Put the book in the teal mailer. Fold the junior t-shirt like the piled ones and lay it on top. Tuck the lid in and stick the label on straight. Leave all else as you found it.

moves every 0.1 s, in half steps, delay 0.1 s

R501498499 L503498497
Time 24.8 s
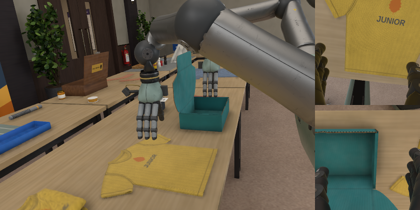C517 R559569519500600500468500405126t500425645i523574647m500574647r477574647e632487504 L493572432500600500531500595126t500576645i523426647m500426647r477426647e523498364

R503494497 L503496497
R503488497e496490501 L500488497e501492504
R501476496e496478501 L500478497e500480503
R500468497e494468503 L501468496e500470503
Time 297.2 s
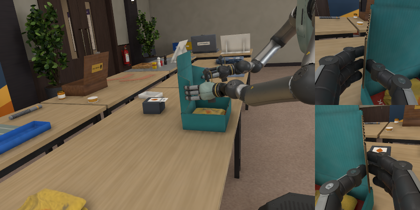C517 R563568592401514499500502600000t500492644i523506647m500506647r477515643e691531635 L532568517431514571571499570000t500504644i523490647m500490647r477485643e595539393

R500498477503510500500 L518498513499490501500
R502496476503510500500 L518498516500490503500
R502496476503510500500 L517500517499490501500
R500500477501510499500 L517500517499490501500
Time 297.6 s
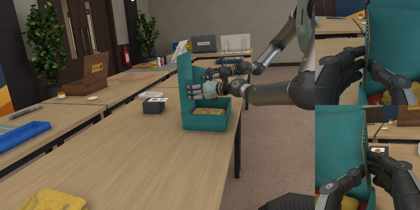C517 R563568589401514507508502600000t500492644i523506647m500506647r477515643e688537632 L534568519425514565566499575000t500504645i523490647m500490647r477485643e596545398

R498500477501510499500 L518500519499490501500
R496500476503508500500 L517500517499490501500
R496502476503508500500 L514500517497492500500
R496502482501508499500 L512500516497494500500
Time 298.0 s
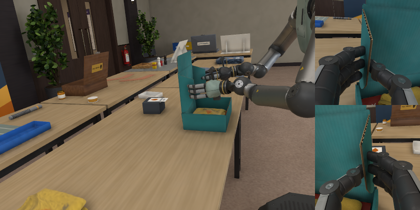C517 R562568586402514516516502599000t500491644i523507647m500506647r477515643e685544627 L536568522420513558558499581000t500505645i523489647m500490647r477485643e599553405

R499502484501506499500 L512500513497494500500
R500502486503502497500 L511500512
R499502487503500497500 L510500510497500503500
hold
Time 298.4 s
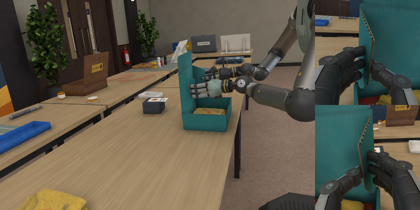C517 R562568584403514522522502597000t500491645i523507647m500506647r477515643e682549623 L537568524417514553554499584000t500505645i523489647m500490647r477485643e601557410

R502502490 L508500506497502500500
hold
L506500506
hold
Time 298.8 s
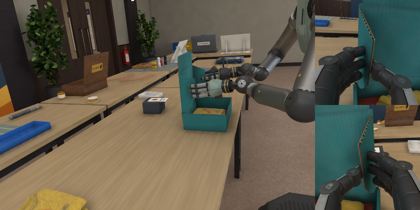C517 R562568584404514523523502597000t500491645i523507647m500506647r477515643e682550622 L538568524416513553553499585000t500506645i523489647m500490647r477485643e601558411

R500502492 L507502504
R500504492t500525485i500478489 L508506503
R503506489 L510508502
R507508487 L514508500497506500500
R510508487503494497500 L516510499
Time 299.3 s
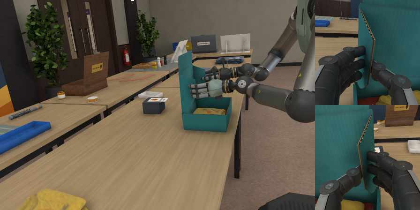C517 R562568584403513523523502597000t500491645i523507647m500506647r477515643e682550622 L538569524416513553553499585000t500506645i523489647m500490647r477485643e602558411

R513508488503492497500 L516510499496506499500
R517510486503492497500e505488511 L517512497496508499500t500474483
R520514483503492497500 L520514498496508499500
R520516481501490496500 L524516496496508499500
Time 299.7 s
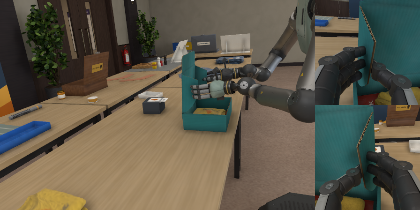C517 R564569583403513521521502598000t500490645i523506647m500506646r477515643e684550623 L540570523417513555555499584000t500506646i523490646m500490647r477485643e602557408

R520520481501490496500t500526484i500480490m500482491 L527518496496510499500e497486483
R520524483503490494500 L526522498496510499500
R519526485503490494500 L524524499496510499500
R517526483502488493500 L524526499494510497500
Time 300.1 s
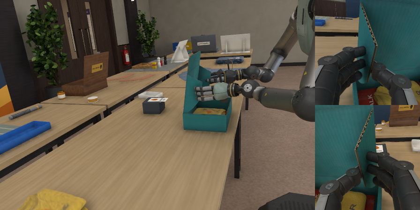C517 R568571581402511517518502598000t500490645i523507646m500506646r477515643e686548624 L544572521419511558558498582000t500506646i523490646m500490647r477485643e603556405

R517526483502488493500 L523526500494510497500
R514524483 L521526502494510497500
R513524485504490493500 L520526500492510497500
R509522486 L517524503492510497500
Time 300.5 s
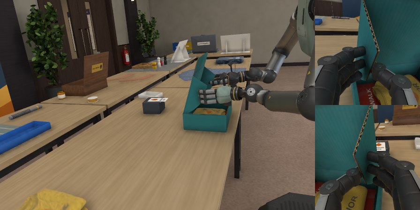C517 R572575580402511513514503599000t500490645i523507646m500506647r477515643e689547624 L548575519421511561561498579000t500506646i523489646m500490647r477485643e605554402

R504518487503492492500 L514522506
R500514486502492493500
L508514509
hold
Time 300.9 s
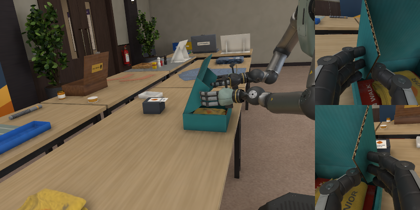C517 R574577580401511511512502599000t500490645i523508646m500506647r477515643e691547625 L549577518422511562562499578000t500506646i523489646m500490647r477485643e605554400

hold
R499512487503500492500 L510516507
R502516484503504492500t500527483i500479492 L511520506t500473482i500520493m500520490
R505518485503506494500 L513522504
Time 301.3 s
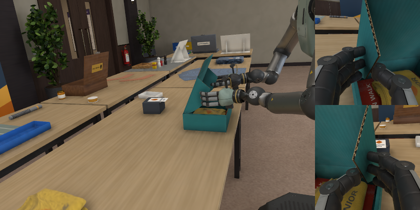C517 R574577580402512513514502599000t500490645i523507646m500506647r477515643e691547624 L550577518422511562562499578000t500506646i523489646m500490647r477485643e605554400

R506520486503506494500 L513524504
R506520486503508494500 L513524504494506497500
R509522486502508493500 L513526504
R507522487502506493500 L511526503
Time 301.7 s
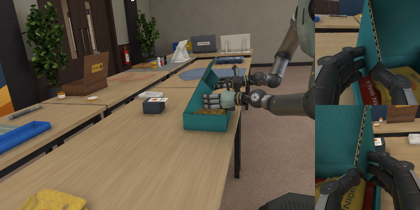C517 R576580578403512521522502598000t500490645i523507646m500506647r477515643e690553619 L551580517423511563563499578000t500506646i523489646m500490647r477485643e607554400

R506522489503504494500 L511526503
R507520490 L511526503
R506520492 L510524502
R504516496 L507522502
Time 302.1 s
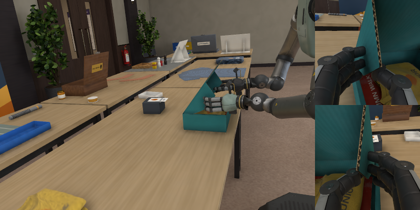C517 R578584578404512525526502597000t500490645i523507646m500506647r477515643e691557615 L553583516423511563563499577000t500506645i523490646m500490647r477485643e608555399

R504514496 L504520501
R503510497 L503518500
R503506497 L503514500i500518494
R501504499i500480492m500481490
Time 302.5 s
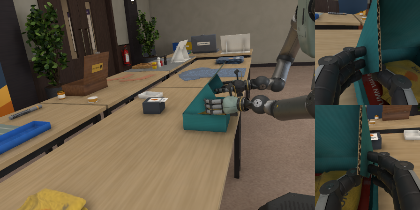C517 R579586578404513525526502597000t500491645i523507646m500506647r477515643e692557615 L553585515423511563564499577000t500505645i523491646m500490647r477485643e609554399

hold
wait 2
Rt500514493i500490496m500490495
R500502497t500499500i500499500m500499500e493494507
R501500499i500501500m500501500r500501500
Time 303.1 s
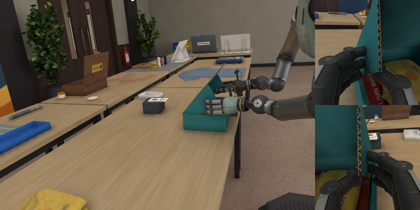C517 R580586579404513525525502597000t500491645i523507647m500506647r477515643e692557615 L553586515423511563564499577000t500505645i523491646m500490647r477485643e609554399

R501500501 L503508503
Rt500500499m500500499r500502500 Li500516495m500520490
R501500501t500499499i500500499m500500499r500502500
R503500500t500495500i500504500m500505500r500506501
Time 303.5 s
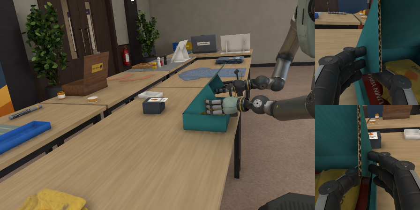C517 R580586579404514524525501597002t500489645i523509647m500508647r477516643e692555617 L553586515424512563564499577000t500506645i523491646m500490647r477485643e609554398

R507500499t500489500i500513499m500513499r500512502
R518498499500498500500t500487501i500516499m500516499r500515503
R533498499500496500500t500487500i500515499m500515499r500516502
R548498498500492500500t500488500i500512500m500512500r500515501
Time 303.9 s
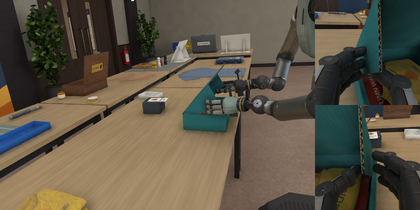C517 R582586579404514523524501597025t500479645i523521646m500521646r477529645e694554618 L553586515424512563564499577000t500506645i523491646m500490647r477485643e609554398

R555496500500488500500t500488500i500510501m500510501r500514501
R548494524500482497500t500487500i500510501m500510501r500513501
R537490550499474496500t500487500i500511500m500511500r500513500
R533490566500470494500t500487500i500511500m500511500r500512500
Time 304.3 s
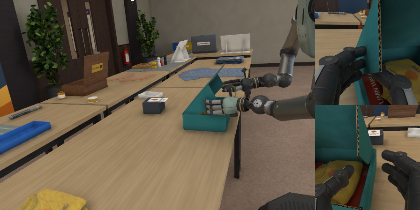C517 R592585580402515515515500599048t500467645i523533647m500533647r477544647e701546624 L553586515424512563564499577000t500506645i523490646m500490647r477485643e609554399

R530490566500468494500i500508500m500508500
R524486560499468493500i500505500r500503500
R516480551502470490500r500499500
R502472540504470487500r500498500
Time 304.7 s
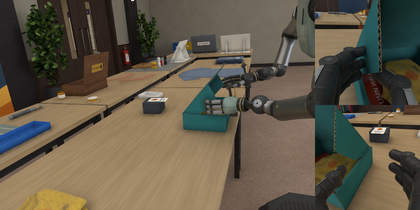C517 R598583593402520492492501600070t500455645i523543647m500543647r477555647e709520637 L553586515424512563564499577000t500506645i523490646m500490647r477485643e609554398

R488464531506470486500r500497500
R481464527506472486500r500497500 Lt500473481
R480466528506472486500r500497500
R477466528507472485500r500497500
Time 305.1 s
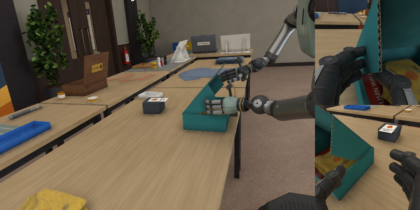C517 R596577600408529473472499596072t500454645i523544647m500544647r477553647e713503640 L553586515424512563564499577000t500506645i523490646m500490647r477485643e609554399

R478464526507472485500r500497500
R478464524507472485500r500497500
R478462524507472485500r500497500
R478464526506470483500r500497500
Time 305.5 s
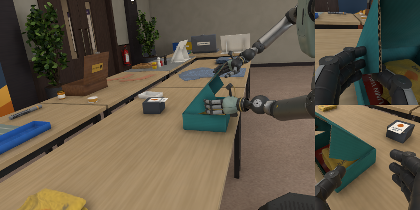C517 R592570606419541457452498588072t500454645i523544647m500544647r477549647e714496640 L553586515424512563564499577000t500505645i523490646m500490647r477485643e609554399

R477464525507472485500r500497500
R474454508513474488500r500497500
R476446490519476490500
R478444480521478491500
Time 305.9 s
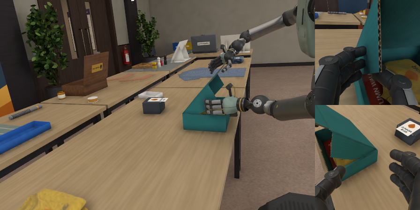C517 R587561610434551445435499576072t500454645i523544647m500544647r477546647e708499642 L553586515424512563564499577000t500505645i523490646m500490647r477485643e609554398

R481446477523478492500r500499500
R481446477523476492500e438500507
R481446480523478492500e429496507
R481444480523478492500
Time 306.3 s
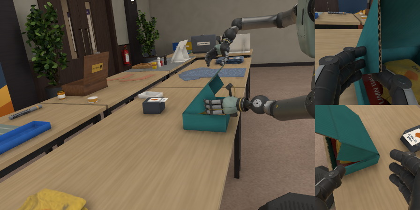C517 R582550606447564444423492563072t500454645i523544647m500544647r477545647e697500644 L553586515424512563564499577000t500505645i523490647m500490647r477485643e609554399

R481446477521476491500
R479442476521476491500
R481444471523478492500e415458493
R481458463519484493500e429452493
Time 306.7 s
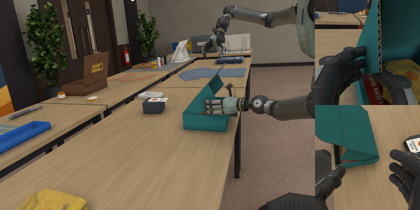C517 R578538602461575447413488548072t500454645i523544647m500544647r477545647e679498644 L553586515424512563564499577000t500505645i523490647m500490647r477485643e609554398

R478474454514490497500e446460491
R478496446510496499500e458472488
R478506440507500499500e463474491
R480508436507500499500e462474489
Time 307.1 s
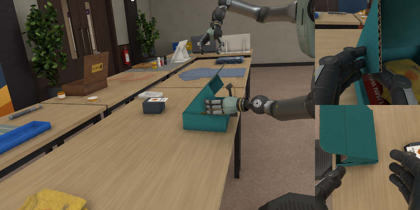C517 R573532593467582453409485539072t500454645i523544647m500544647r477545647e667489642 L553586515424512563564499577000t500506645i523490647m500490647r477485643e609554398

R480508433507500502500e459482487
R481506432506502500500
R480504433506502500500
R479508435506502500500
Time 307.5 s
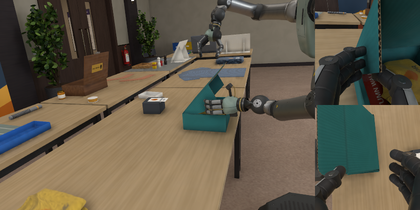C517 R568534579467585458409484539072t500454645i523544647m500544647r477545647e658485640 L553586515424512563564499577000t500506645i523490647m500490647r477485643e609554399

R477510433507502502500
R477510433 Lt500472481i500515495m500521490
R477510436506500500500
R480508439507500502500
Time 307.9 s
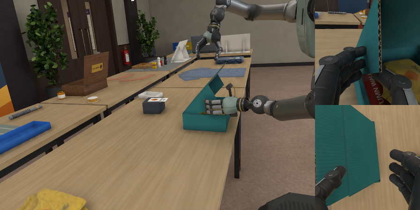C517 R563537564467586462410482539072t500454645i523544647m500544647r477545647e646485634 L553586515424512563564499577000t500506645i523490647m500490647r477485643e609554399

R483504439507502502500
R487504449e460486470
R489502466503500500500e472490480
R496500484
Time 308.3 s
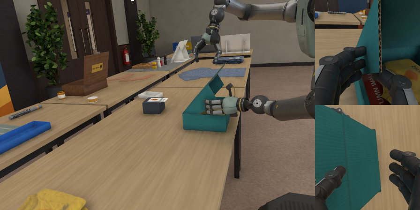C517 R559538552466588466410481539072t500454645i523544647m500544647r477545647e635484627 L553586515424512564564499577000t500506645i523490647m500490647r477485643e609554399

R501500496
hold
hold
R517508489
